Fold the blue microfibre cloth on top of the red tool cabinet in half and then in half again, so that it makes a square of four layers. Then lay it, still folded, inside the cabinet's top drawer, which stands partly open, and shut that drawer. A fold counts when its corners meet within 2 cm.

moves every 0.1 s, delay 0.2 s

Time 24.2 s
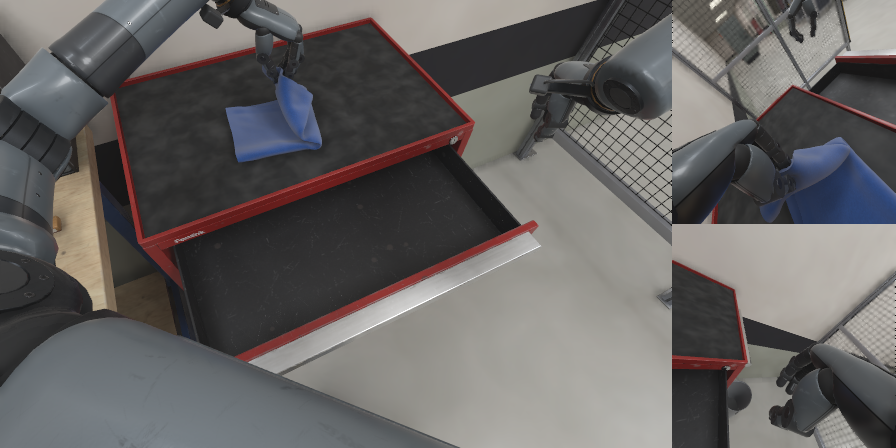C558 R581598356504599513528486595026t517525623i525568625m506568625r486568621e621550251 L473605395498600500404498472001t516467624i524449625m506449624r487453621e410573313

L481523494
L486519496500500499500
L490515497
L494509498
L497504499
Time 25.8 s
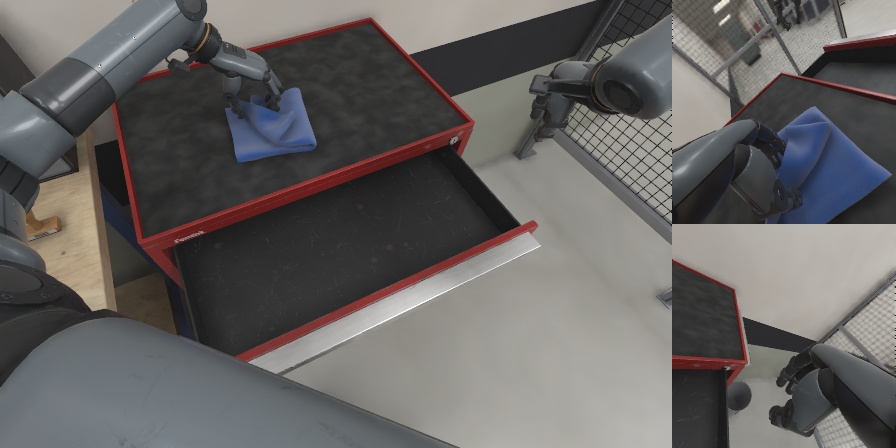C558 R581598356504599513528486595026t517525623i525568625m506568625r486568621e621550251 L460620391500600500404500472049t517487623i527419624m506424625r485424622e402577305

Li500501501
hold
hold
hold
hold
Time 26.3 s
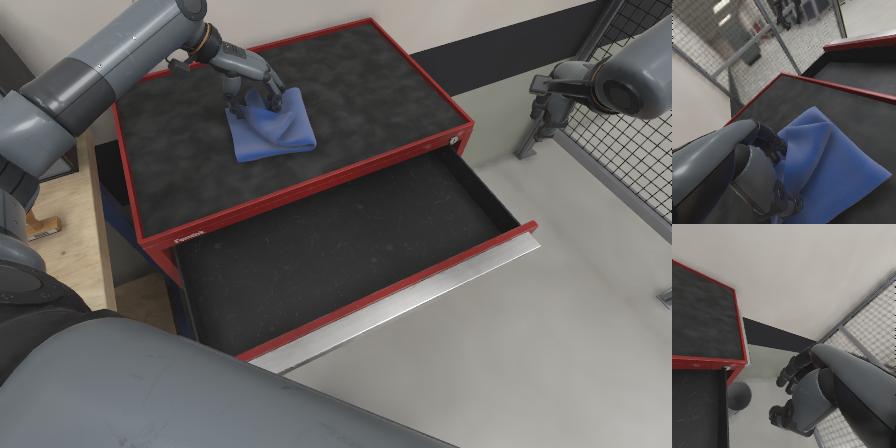C558 R581598356504599513528486595026t517525623i525568625m506568625r486568621e621550251 L460620391500600500404500472053t517488623i527419625m506419625r484419621e402577305

hold
L499500498
L497500496
L493499493
L490499490
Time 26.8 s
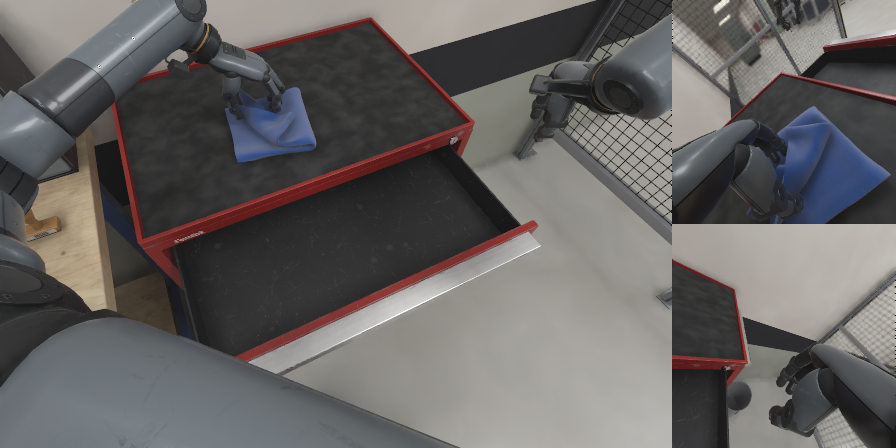C558 R581598356504599513528486595026t517525623i525568625m506568625r486568621e621550251 L459620390500600500404500472052t517488623i527419625m506419625r484419621e402577305

L487499489
L485498488
L484498488
L482499490
L483499491
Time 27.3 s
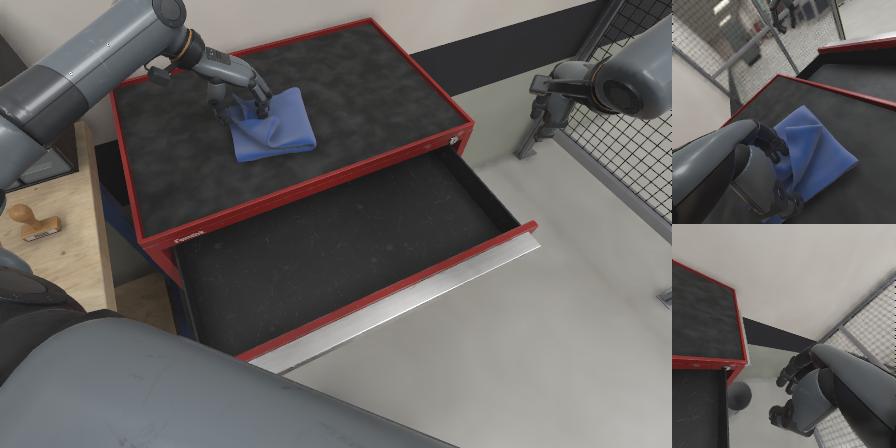C558 R581598356504599513528486595026t517525623i525568625m506568625r486568621e621550251 L453619385500600500404500472052t517488623i527419625m506419625r484419621e397575299

L484497493
L487494495
L490489497
L497483498
L503476500e498488503
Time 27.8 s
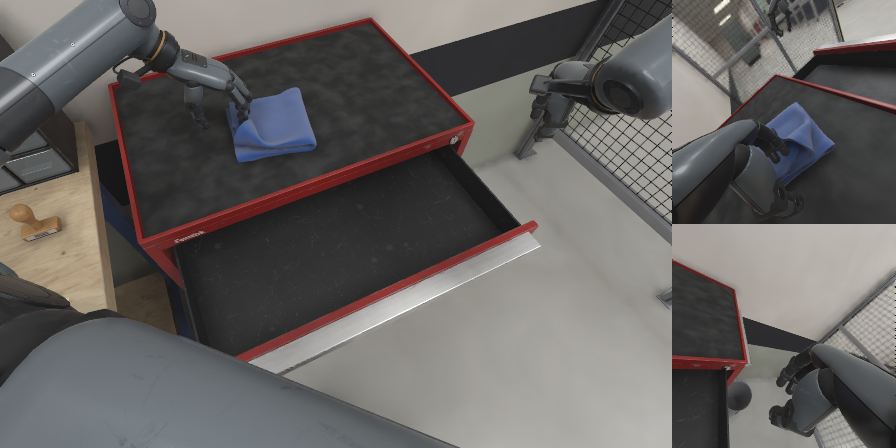C558 R581598356504599513528486595026t517525623i525568625m506568625r486568621e621550251 L445618381500600500404500472052t517488623i527419625m506419625r484419621e392573294

L515478499500505500500e503492508
L531485495500512500500e510500514
L541492492500516500500
L546495491500517500500
L547497491500517500500
